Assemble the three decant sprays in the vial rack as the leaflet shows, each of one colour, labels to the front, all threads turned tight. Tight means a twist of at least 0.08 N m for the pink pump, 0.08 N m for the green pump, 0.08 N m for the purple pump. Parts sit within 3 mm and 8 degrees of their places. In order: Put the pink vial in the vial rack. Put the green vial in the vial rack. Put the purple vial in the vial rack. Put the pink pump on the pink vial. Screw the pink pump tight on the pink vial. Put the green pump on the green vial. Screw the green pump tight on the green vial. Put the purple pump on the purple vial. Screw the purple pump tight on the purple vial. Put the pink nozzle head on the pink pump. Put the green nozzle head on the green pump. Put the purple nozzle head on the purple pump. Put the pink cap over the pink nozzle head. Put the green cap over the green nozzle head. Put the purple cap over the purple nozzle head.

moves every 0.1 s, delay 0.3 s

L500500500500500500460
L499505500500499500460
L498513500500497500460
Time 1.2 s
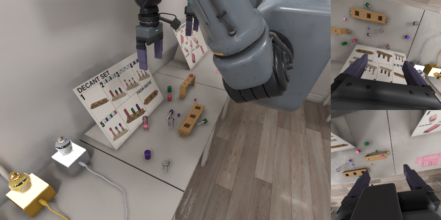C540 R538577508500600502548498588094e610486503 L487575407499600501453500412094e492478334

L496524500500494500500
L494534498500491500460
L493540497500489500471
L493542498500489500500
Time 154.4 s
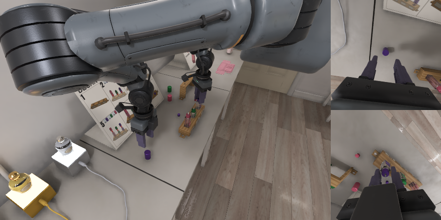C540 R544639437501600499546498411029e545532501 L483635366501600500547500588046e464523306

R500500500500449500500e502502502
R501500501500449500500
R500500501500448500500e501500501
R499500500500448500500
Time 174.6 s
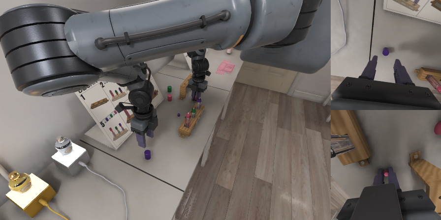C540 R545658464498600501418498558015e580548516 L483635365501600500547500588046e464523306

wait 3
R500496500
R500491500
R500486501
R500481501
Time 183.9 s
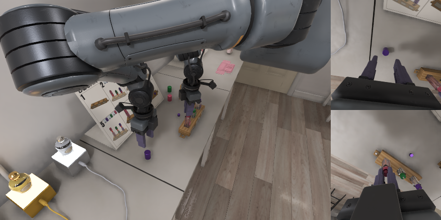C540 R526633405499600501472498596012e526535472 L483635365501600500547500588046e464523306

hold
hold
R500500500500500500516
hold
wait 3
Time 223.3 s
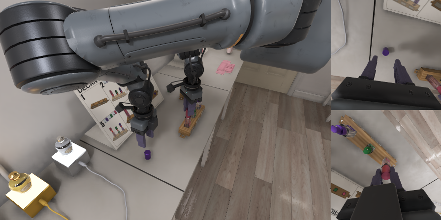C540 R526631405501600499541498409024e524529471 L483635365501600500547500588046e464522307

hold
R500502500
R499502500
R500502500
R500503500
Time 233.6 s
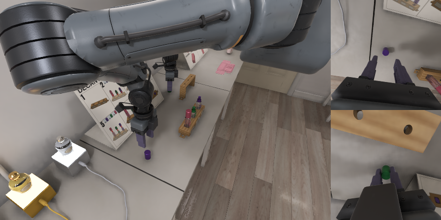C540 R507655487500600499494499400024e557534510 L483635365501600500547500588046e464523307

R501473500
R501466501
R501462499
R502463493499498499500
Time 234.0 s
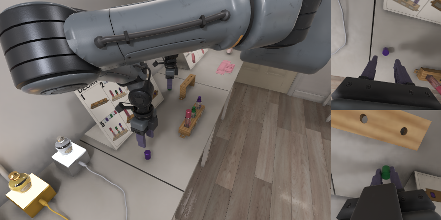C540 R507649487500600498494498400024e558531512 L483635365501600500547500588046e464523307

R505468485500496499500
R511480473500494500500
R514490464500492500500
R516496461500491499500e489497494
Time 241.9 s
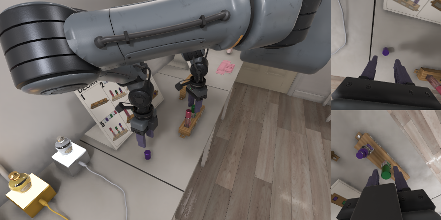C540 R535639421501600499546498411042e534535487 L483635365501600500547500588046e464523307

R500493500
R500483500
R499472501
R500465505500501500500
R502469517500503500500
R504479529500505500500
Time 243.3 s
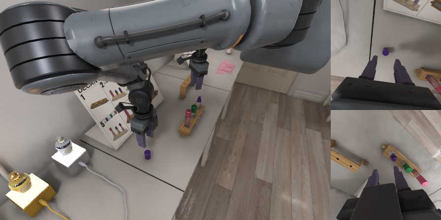C540 R539622446501600498531498405042e553519510 L483635365501600500547500588046e464522307

R507500542501507500500e542492517
R505500541501507500500e542497513
R506499541500508500500e547503511
R509499541500508500500
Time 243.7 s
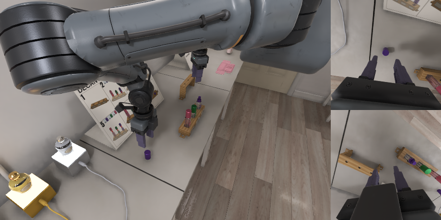C540 R542622464501600498520498402042e574517521 L483635365501600500547500588046e464522307

R509500541500507500500
R506500542500507500500
R505502542500508500500
R505502540501507500500
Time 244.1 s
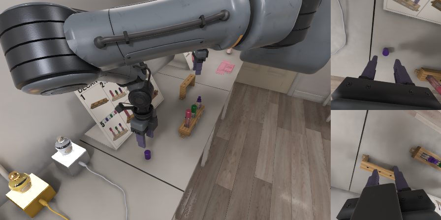C540 R545622483501600498508498400042e593517526 L483635365502600500547500588046e464523307

R505501532501505500500
R504500521500504500500
R502499510
R500499503
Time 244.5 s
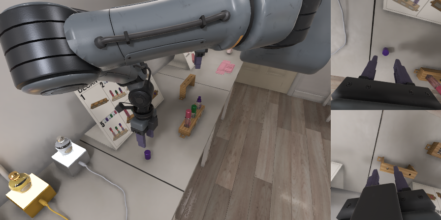C540 R548622501500600498497498400042e607516526 L483635366501600500547500588046e464523307

R499500500
hold
L500501500500500500496
L500507500
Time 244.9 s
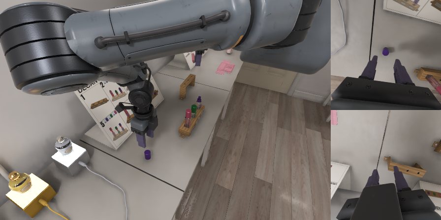C540 R549622507500600498494498400042e610516526 L483635365501600500547500588046e464523307

L500514500
L500523500
L500530500
L500532501e504525505
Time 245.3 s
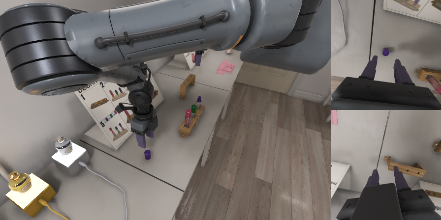C540 R549622507500600498494498400042e610516526 L483636365501600500547500588042e464523307

L500530500e505524502
L501524499
L500516499
L499508500500500501500
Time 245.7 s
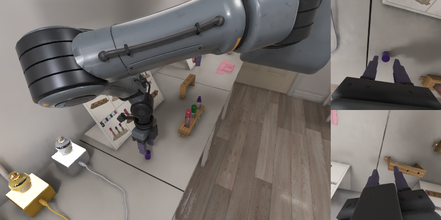C540 R549622507500600498494498400042e610516526 L483648366501600499547500588042e465531309

L500502500
hold
hold
L500500500500500500493
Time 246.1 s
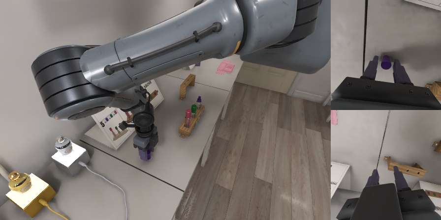C540 R549622507500600498494498400042e610516526 L483656365501600499547500588042e466537311

L500500500
hold
hold
L500500500500500500493
hold
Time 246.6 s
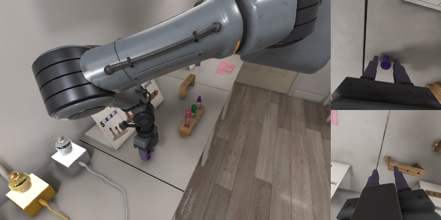C540 R549622507500600498494498400042e610516526 L483656365501600499547500588042e466537311

L500500500500500500493
hold
L500500500500500500493
hold
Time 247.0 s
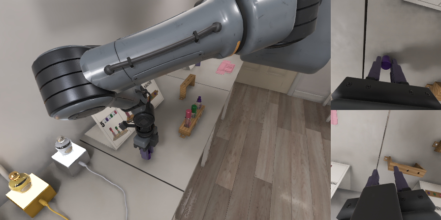C540 R549622507500600498494498400042e610516526 L483656365501600499547500588028e466537311

hold
L500500500500500500504
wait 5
L500495500
L500488500
R500500500 L500480500
L500473500
L500465500
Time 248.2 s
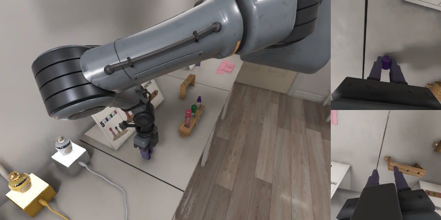C540 R549622507500600498494498400042e610516526 L483655365501600499547500588024e466536310

L500460501
L501459502
L504461504e497477500
L511467513e494483513
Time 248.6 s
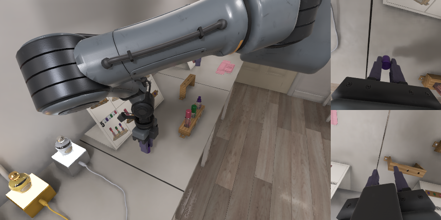C540 R549622507500600498494498400042e610516526 L483643365501600500547500588024e465530307

L518474522e491490525
L524485528e490498536
L525493530e491502543
L526498532e493505546
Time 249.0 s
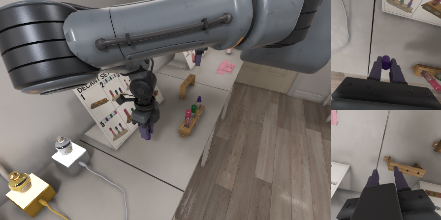C540 R549622507500600498494498400042e610516526 L485626368500600500547500588024e464521307

L527500532e496507547
L528500532e500506550
L528499532e502498552
L528499532e506494554
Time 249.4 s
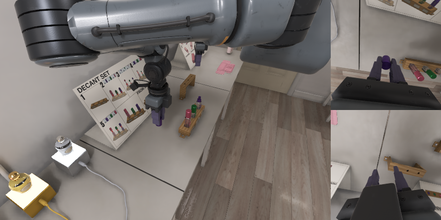C540 R549622507500600498494498400042e610516526 L496622381501600499547500588024e460521325

L527500532e509496551
L527499532e512497548
L526498532e515490548
L526498532e517494544
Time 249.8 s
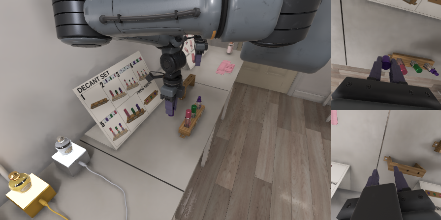C540 R549622507500600498494498400042e610516526 L509621395501600499547500588024e461521348

L526498532e519502539
L527498533e520504536
L527498533e522503535
L527499532
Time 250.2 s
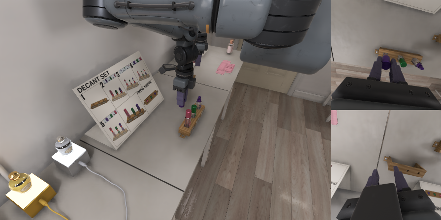C540 R549622507500600498494498400042e610516526 L520621409501600499547500588024e468519369

L527500531
L527501532
L526505531
L520513522
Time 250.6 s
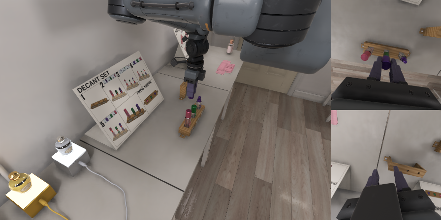C540 R549622507500600498494498400042e610516526 L533620424501600499547501588024e478521385

L512520511
L505519504
L502514501e502513499
L500507500
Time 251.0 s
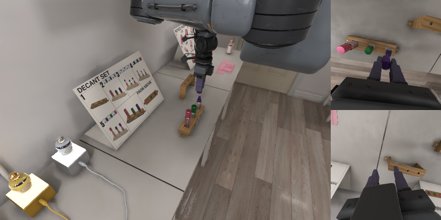C540 R549622507500600498494498400042e610516526 L543623436501600499547501588024e489525396

hold
hold
hold
L500501500
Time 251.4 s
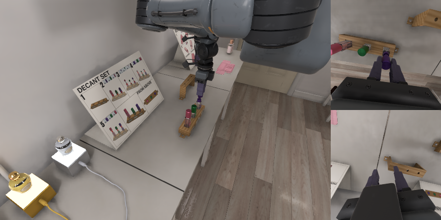C540 R549622507500600498494498400042e610516526 L545630437501600499547500588024e491530397

L499503500
L499504500
L499505500
L500506500
L500506500
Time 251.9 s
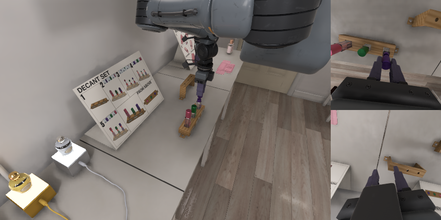C540 R549622507500600498494498400042e610516526 L545630437501600499547500588024e491530397

L500504501
L500503501
hold
hold
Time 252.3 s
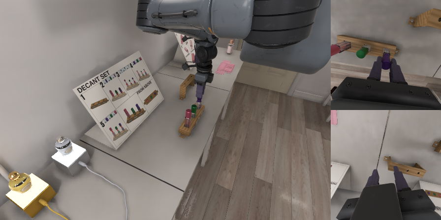C540 R549622507500600498494498400042e610516526 L545633437501600499547500588024e492531397

hold
L500500500500500500490
L500501500
L500502500
L500503500
L500503500
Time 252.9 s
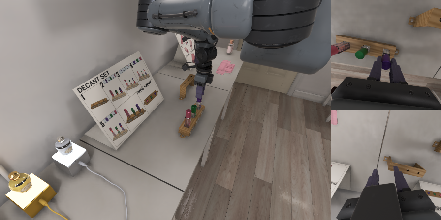C540 R549622507500600498494498400042e610516526 L545633438501600499547500588024e492532397

L500503500
L500503500
L501502500
L501501500
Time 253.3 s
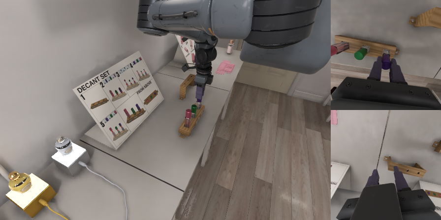C540 R549622507500600498494498400042e610516526 L545635438501600499547500588024e492533397

hold
hold
hold
L499501500
L499502500
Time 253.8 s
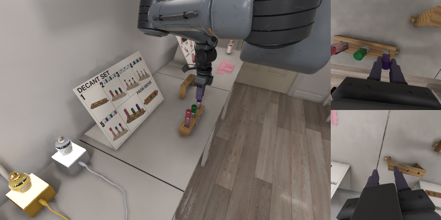C540 R549622507500600498494498400042e610516526 L545636438501600499547500588024e493533397

L500503500
L500503500
L500503500
L500503500
L500503500
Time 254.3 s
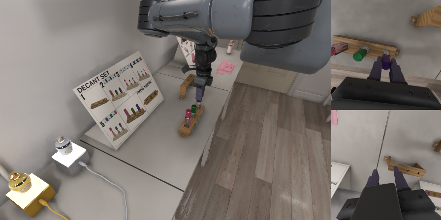C540 R549622507500600498494498400042e610516526 L545637438501600499547500588024e493534397

L500503500
L500505499
L500506499
L500506499
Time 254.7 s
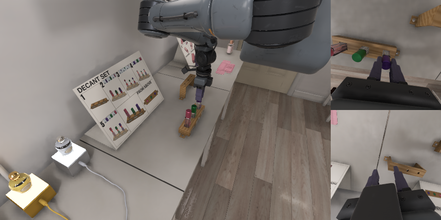C540 R549622507500600498494498400042e610516526 L545637438501600499547500588024e493534397

L500507499
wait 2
L500506499
L500505499
L500503499
L500502499
L500500500
L500498500
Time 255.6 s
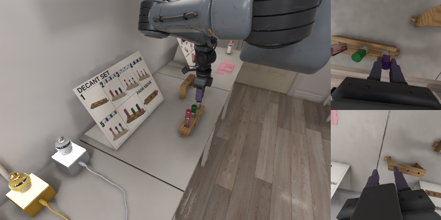C540 R549622507500600498494498400042e610516526 L545638438501600499547500588024e493534397

L500497500
L500497500
hold
hold
hold
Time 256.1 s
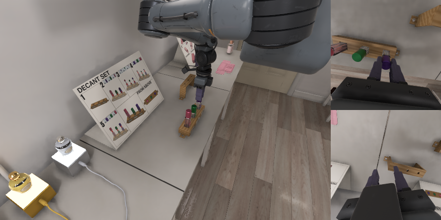C540 R549622507500600498494498400042e610516526 L545637438501600499547500588024e493534397

hold
L500501500
L500502500
L500503500
hold
L500501500
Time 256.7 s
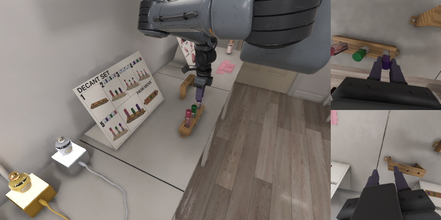C540 R549622507500600498494498400042e610516526 L545637438501600499547500588024e493534397

L500501500
hold
hold
L500501500500500500522
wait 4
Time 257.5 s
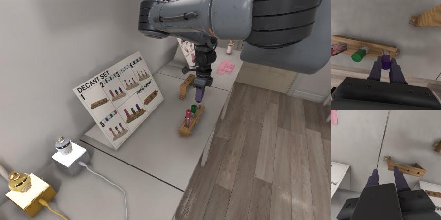C540 R549622507500600498494498400042e610516526 L545637438501600499547500588024e493534397

hold
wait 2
L500492499
L500482499
L499472499
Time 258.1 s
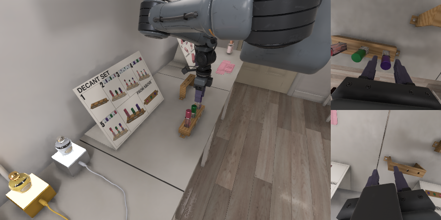C540 R549622507500600498494498400042e610516526 L545638438501600499547500588046e493535397

L496465497
L489467488
L482476479e478473484
L476487472e477474480
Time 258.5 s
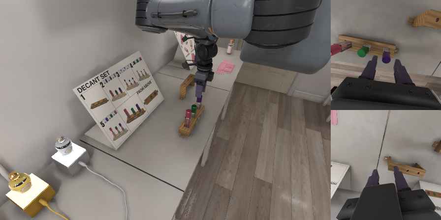C540 R549622507500600498494498400042e610516526 L545628437501600499547500588046e491531397

L473494468e474483473
L474497467e474491469
L475497466e476493468
L474496469e478492467
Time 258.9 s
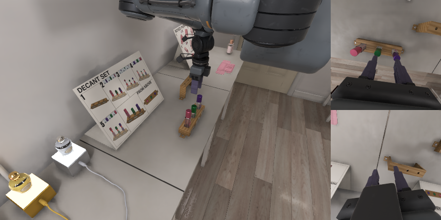C540 R549622507500600498494498400042e610516526 L536619427501600500547500588046e482520390

L473496470e479491465
L472496470
L472497469
L473497468
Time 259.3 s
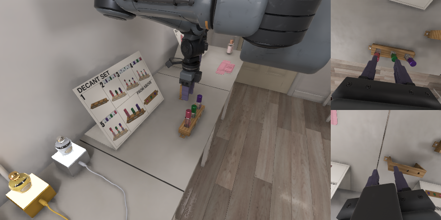C540 R549622507500600498494498400042e610516526 L524617413501600500547500588046e472516376

L473497467
L473496467
L474497468e492498451
L479499476
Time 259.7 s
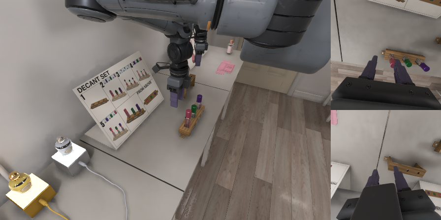C540 R549622507500600498494498400042e610516526 L512616399501600499547500588046e464513358

L486500485
L493499493
hold
hold
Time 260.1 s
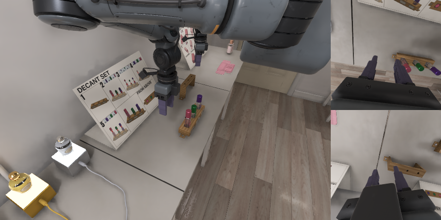C540 R549622507500600498494498400042e610516526 L502615387501600499547500588046e460511338

hold
hold
hold
hold
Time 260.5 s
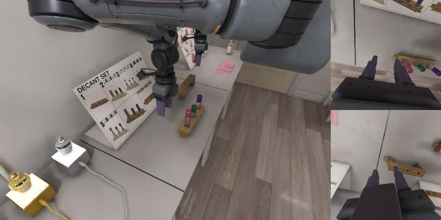C540 R549622507500600498494498400042e610516526 L501615386501600499547500588046e460511335

hold
hold
hold
hold
